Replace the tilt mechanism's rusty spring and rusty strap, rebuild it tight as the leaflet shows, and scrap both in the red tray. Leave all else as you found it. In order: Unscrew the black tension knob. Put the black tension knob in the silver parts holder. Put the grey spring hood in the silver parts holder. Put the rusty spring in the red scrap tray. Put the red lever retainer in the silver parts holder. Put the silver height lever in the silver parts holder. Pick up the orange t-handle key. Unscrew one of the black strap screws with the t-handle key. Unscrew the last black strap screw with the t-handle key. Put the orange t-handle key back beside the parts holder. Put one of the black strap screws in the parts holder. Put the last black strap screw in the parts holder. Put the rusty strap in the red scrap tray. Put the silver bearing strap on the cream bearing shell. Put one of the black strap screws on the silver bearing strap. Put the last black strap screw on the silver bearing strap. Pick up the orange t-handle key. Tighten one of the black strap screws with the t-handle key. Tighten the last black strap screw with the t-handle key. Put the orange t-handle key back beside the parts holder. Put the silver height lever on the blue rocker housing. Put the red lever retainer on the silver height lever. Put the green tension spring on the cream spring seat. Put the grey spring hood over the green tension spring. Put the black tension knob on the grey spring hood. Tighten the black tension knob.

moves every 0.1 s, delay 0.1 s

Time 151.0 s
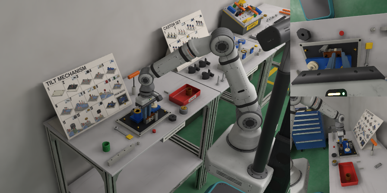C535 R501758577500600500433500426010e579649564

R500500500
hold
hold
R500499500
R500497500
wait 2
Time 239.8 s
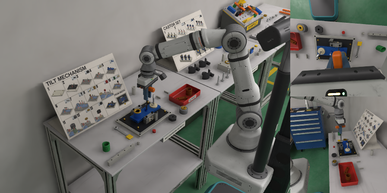C535 R503731579499600500462500407017e590644563

R503498504501448500500
R503498504500448500500
R503498504500449499500
R503498504501449500500
R503498504501448500500
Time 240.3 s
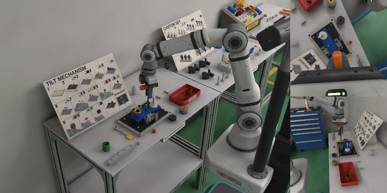C535 R504730581500600500554500416017e592644563

R504498504500448500500
R504499504500448500500
R504499504501448500500
R504499505501448500500
R503500505500449500500
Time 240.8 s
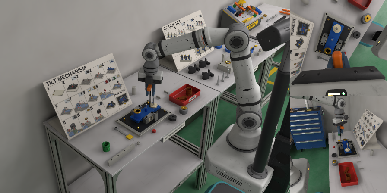C535 R506729584500600500600500496017e593643563

R503501505500449500500
R503503504500448500500
R503505503501448500500
R502508502501451500500
R501509501500465500500
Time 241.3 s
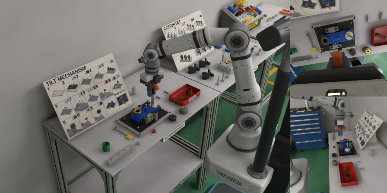C535 R508732586500600501562500579017e593643564

R501508501500481500500
R500505500500492500500
hold
R500500500
hold
hold
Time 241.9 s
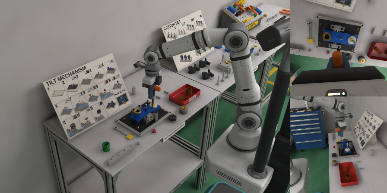C535 R508734586500600500547500588017e593644564

hold
hold
R500505500
R500511500
R500512500
R500508500
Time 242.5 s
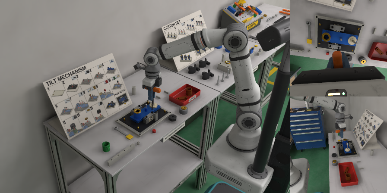C535 R508738586500600500547500588017e591644564

R500506500
R500505500
R500503500
hold
hold
R501500501500523500500
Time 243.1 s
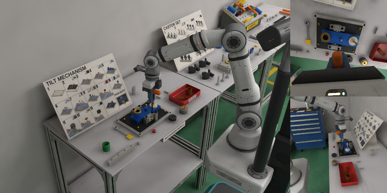C535 R508740586500600500547500588017e591644565

R501500501500546500500
R501501501500556500500
R502501501500556500500
R502501501500556500500
R502500500500557500500
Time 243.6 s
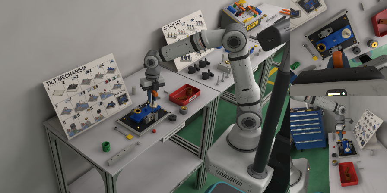C535 R508740586499600500597501523017e591644565

R501500500500557500500
R501501500500556500500
R501501500500556500500
R501501499500556500500
R501500499500556500500
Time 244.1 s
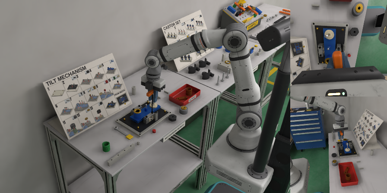C535 R509740586500600500569500427017e592644565

R501500499500557500500
R500500499500557500500
R500500499500556500500
R500501499500556500500
R499501499500557500500
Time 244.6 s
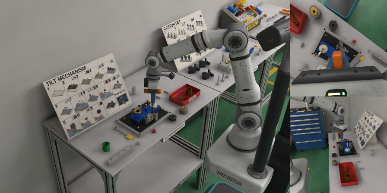C535 R509740585500600500471500404017e592644564

R499500499500557500500
R499500499500556500500
R499500499500556500500
R498501500500556500500
R498501500500557500500
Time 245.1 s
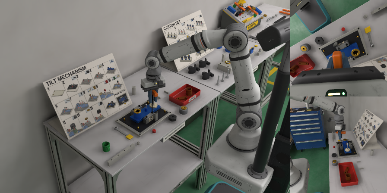C535 R509740584500600500403500477017e591644564

R498501501500557500500
R499500501500556500500
R499500501500556500500
R499500502500557500500
R499501502500557500500
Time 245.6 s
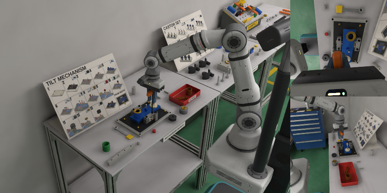C535 R508740585500600499431500573017e591644564

R500501502500556500500
R500501502501552500500
R500501501501533500500
R500500501500512500500
R500500501500502500500
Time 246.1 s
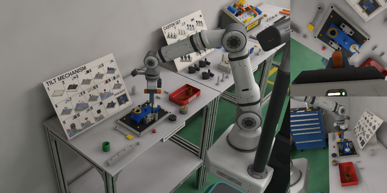C535 R508740585499600500506500600017e591644565

hold
hold
R500497500501490500500
R500494499501478500500
R501494499501462500500
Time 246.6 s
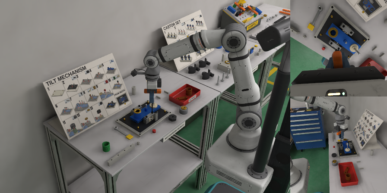C535 R508739585500600500491500600017e591644564

R501498499500448500500
R501500498500442500500
R501500498500441500500
R502499499500440500500
R502500499500440500500
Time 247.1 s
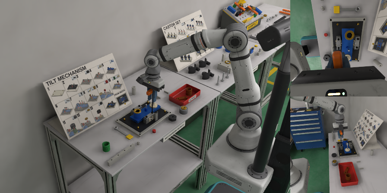C535 R508738584499600500410500543017e592644564

R502500500500440500500
R502500500501439500500
R502500501501439500500
R501500501500440500500
R501499501500440500500
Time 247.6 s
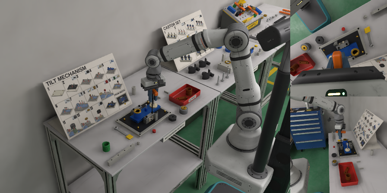C535 R509739585499600500422499438017e593644564

R501499502501440500500
R501500502501440500500
R501500502501440500500
R500500502501440500500
R500499501501440500500
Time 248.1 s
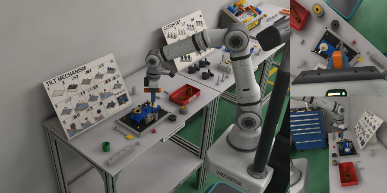C535 R509739586499600500522500402017e593643564

R499499501500439499500
R499500501500439499500
R498500501500440500500
R498500501501440501500
R498500501501440501500
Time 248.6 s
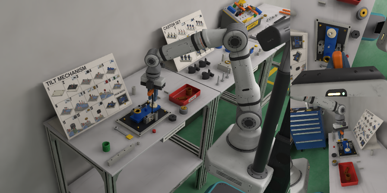C535 R509739586500600500597500477017e592644565

R499500500500441500500
R499499499500449500500
R499500499500461500500
R499503500500478500500
R500506500500492500500
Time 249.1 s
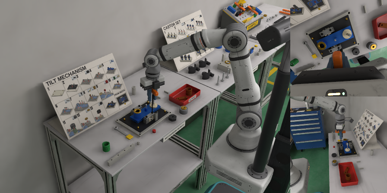C535 R508739586500600500584500554017e591644565

R500504500
hold
hold
R501500500500525500500
R502501501500550500500
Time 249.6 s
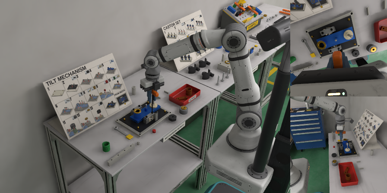C535 R508740586499600500590501543017e591644565

R502501500500559500500
R502501500499560500500
R502501500499560500500
R501501499499560500500
R501501499500560499500
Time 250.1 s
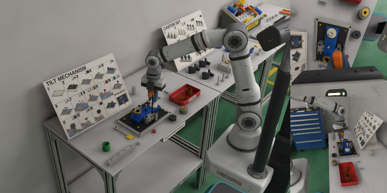C535 R509740586499600500579501438017e592644565

R501501499500560499500
R501501499500560500500
R500501498500560500500
R500501498500561500500
R499501499499561500500
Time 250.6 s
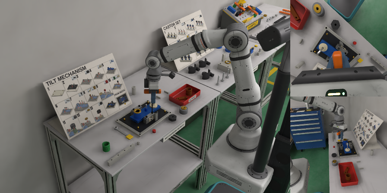C535 R509740585500600500479500402017e592644564

R499501499499560500500
R499501499500560500500
R498501499500560500500
R498501500500560500500
R498501500500560500500
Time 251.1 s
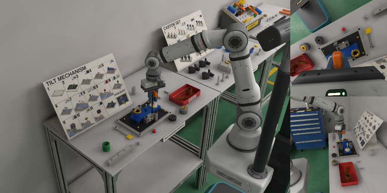C535 R509740584500600500403500476017e591644564

R498501501500560500500
R498501501500560501500
R499501501500561500500
R499501502500561500500
R499501502500560500500
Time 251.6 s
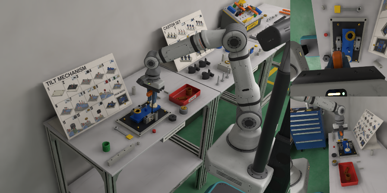C535 R508740585499600500436500577017e591644564

R500501502500560500500
R500501502500556500500
R500501502500536500500
hold
hold
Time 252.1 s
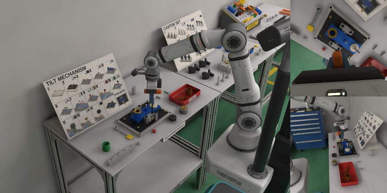C535 R508740585499600500507500600017e591644565

hold
R500497500500490500500
R500494500501478500500
R501494499501462500500
R501498498501448500500
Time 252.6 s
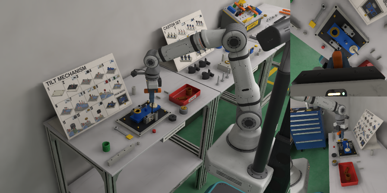C535 R508739585499600500476500597017e591644564

R501500498500441500500
R501500498500440499500
R502499499500440499500
R502500499500440500500
R502500500500440500500
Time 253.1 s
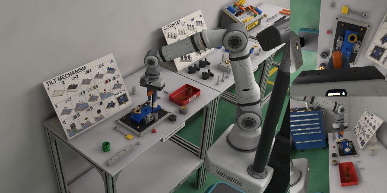C535 R508739584500600500402500522017e592644564

R502500500500440500500
R502500501500440500500
R502499501500440500500
R501499501501439500500
R501500502501439500500
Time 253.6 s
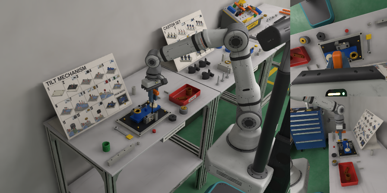C535 R509739585500600500438500422017e593644564

R501500502501440500500
R500499502500440500500
R500499502500440500500
R500500502501440500500
R499500501501440500500
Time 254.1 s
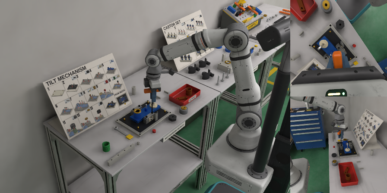C535 R509739586499600500543500410017e593644564

R499500501501439500500
R498500501500439500500
R499500501500440500500
R498500500500440500500
R498500500501441500500
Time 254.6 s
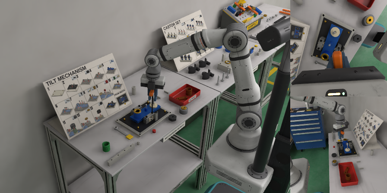C535 R509739586500600500600500499017e592644565

R499499500501449500500
R499500499500461500500
R499503499500478500500
R500506500
hold
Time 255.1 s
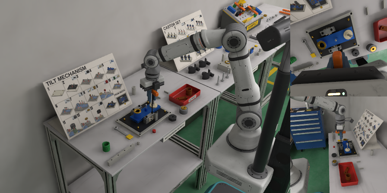C535 R508740586500600500584500555017e591644565

R501501500500500500500
hold
hold
R501500501500525500500
R502500501499550500500
R502501501499559500500
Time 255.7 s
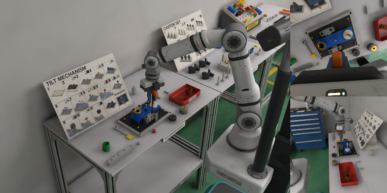C535 R508740586499600500595501533017e591644565

R502501500500560499500
R502501499500560499500
R502501499500560500500
R501501499499560500500
R501501499499560500500
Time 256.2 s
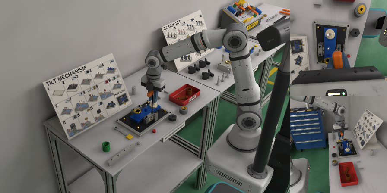C535 R509740586499600500571501430017e592644564

R500501498499560499500
R500501498500560500500
R500501498500560500500
R499501498500560500500
R499501499499561500500
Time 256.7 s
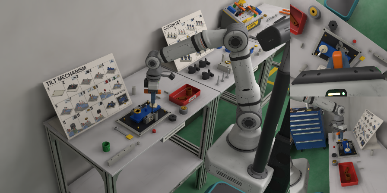C535 R510740585499600500469500405017e592644564

R499500499499561500500
R498500499500560500500
R498501500500560500500
R498501500500560500500
R498501501500560501500
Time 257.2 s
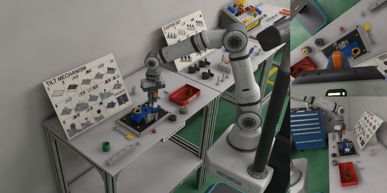C535 R509740584500600500401500487017e591644564

R498501501500560500500
R498501501500560500500
R499501502500560500500
R499501502500561500500
R500501502500561500500
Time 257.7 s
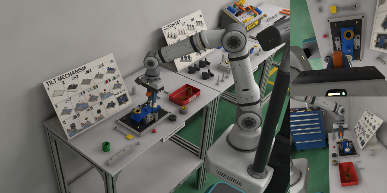C535 R508741585500600500444500583017e590644565

R500501502500556500500
R500500501500535500500
R500500501500513500500
hold
hold
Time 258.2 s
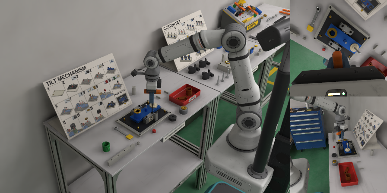C535 R508741585500600499506501600017e590644565

R500497500501491500500
R500494499501479500500
R501494499501462500500
R501498499500448500500
R501500498500441500500
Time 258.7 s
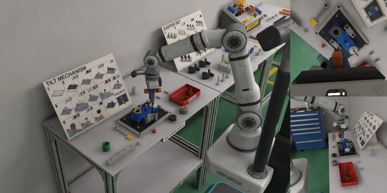C535 R508739585500600500466500594017e591644564

R501500498500440500500
R502499499500440500500
R502500499500440500500
R502500500500440500500
R502500500501439500500
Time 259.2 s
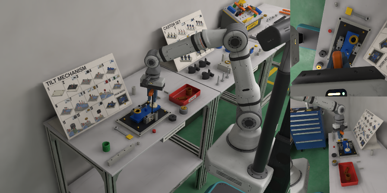C535 R508739584499600500401499511017e592644564

R502500501501439500500
R502500501500440500500
R501499501500440500500
R501499501501440500500
R501499502501440500500
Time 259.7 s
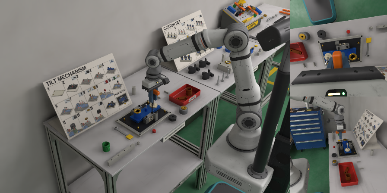C535 R509739585499600500447499415017e593643564

R501500502501440500500
R500500502501440500500
R499500502501439500500
R499499502500439499500
R499500501500440499500
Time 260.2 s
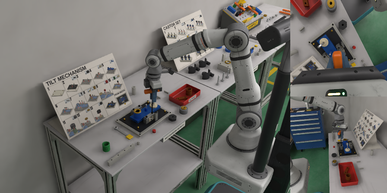C535 R509739586499600500553500415017e592644564

R499500501500440500500
R498500501501440501500
R498499500501440501500
R498500499500441500500
R499500499500449500500
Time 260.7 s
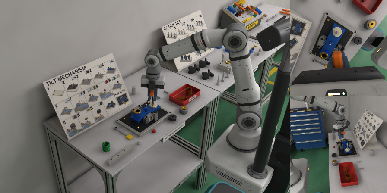C535 R508739586499600500600501510017e591644565

R499500500500461500500
R500502500500478500500
R500506500500492500500
hold
hold
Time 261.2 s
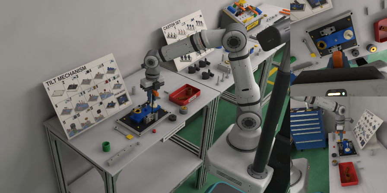C535 R508741586499600500584501555017e591644565

hold
R501501500500525500500
R502501500500550500500
R502501500500559500500
R502501500499560500500
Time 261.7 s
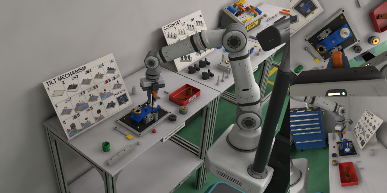C535 R508741586499600500599501512017e591644565

R502501500499561500500
R501501499499561500500
R501501499499560499500
R501501499499560499500
R500501498500560500500
